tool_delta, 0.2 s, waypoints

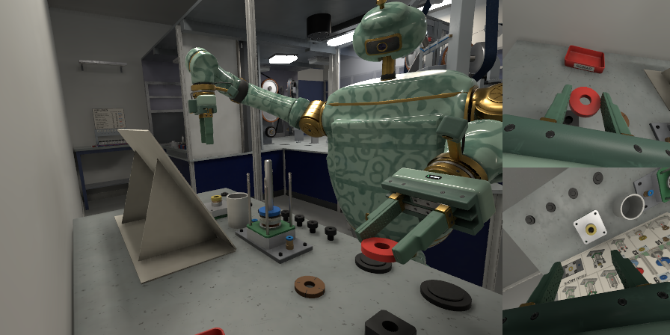R -132 52 778, 0 100 -2, 33 -2 -95, 74. L 153 153 302, -83 43 -36, -39 1 92, 45. Base. Camera 1125, -1 18 98, 100 5 0

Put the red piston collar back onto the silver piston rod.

R500500500500500500500 L540526479495500502490 B500500500
